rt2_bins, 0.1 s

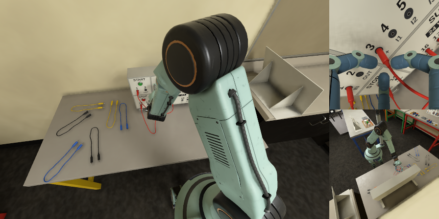R 561 164 214, 88 -9 -46, -47 -14 -87, 23, tips 0 -19 133, 17 10 132, -17 9 132. Base. Head -9 54. Camera 40 199 762, 58 -9 -81, -15 -99 0

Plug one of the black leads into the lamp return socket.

0 121 128 133 128 128 128 201 128 123 128 132 130 129 123 131 128 128 128 128 128 128
